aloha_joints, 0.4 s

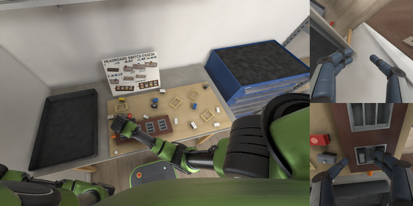R joints -49 7 95 -25 -73 -127, 423 124 71, -4 12 -99, -100 0 4, 62, tips 0 -40 146, 12 38 147, -12 38 146. L joints 63 -6 138 -44 -101 -122, 159 570 248, 2 24 -97, -75 64 14, 40, tips 0 29 146, 12 -28 147, -12 -28 147. Torso joints 709. Base. Head -14 59. Camera 98 -14 879, 50 -12 -86, -24 -97 0
[1.102, -0.107, 2.410, -0.776, -1.766, -2.121, 0.32, 0.000, 0.029, 0.146, 0.012, -0.028, 0.147, -0.012, -0.028, 0.147, -0.848, 0.116, 1.662, -0.433, -1.266, -2.224, 0.49, 0.000, -0.040, 0.146, 0.012, 0.038, 0.147, -0.012, 0.038, 0.146, 0.709, 0.000, 0.000, 0.000, -0.243, 1.029]

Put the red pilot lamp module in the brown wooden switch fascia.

[1.100, -0.106, 2.409, -0.778, -1.766, -2.120, 0.32, 0.000, 0.030, 0.146, 0.012, -0.028, 0.147, -0.012, -0.028, 0.147, -0.762, 0.185, 1.658, -0.439, -1.324, -2.322, 0.50, 0.000, -0.041, 0.146, 0.012, 0.040, 0.147, -0.012, 0.039, 0.146, 0.709, 0.000, 0.000, 0.000, -0.240, 1.029]
